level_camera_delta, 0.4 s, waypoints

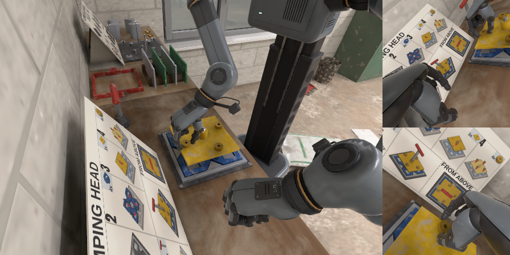R -5 461 452, -1 100 0, -93 -1 -37, 15, tips 16 25 124, 25 67 125, 6 45 64, -14 43 56. L 116 410 202, 0 100 0, 97 0 -24, 24, tips 17 -19 124, 26 -74 125, 6 -44 75, -13 -41 66. Camera 1324, 2 66 75, 100 -2 0

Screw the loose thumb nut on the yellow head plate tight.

R497500498500409499503t501498500i500502500m500500506r500497507 L500500500499501500501t500500500i500501500m500500500r500500499
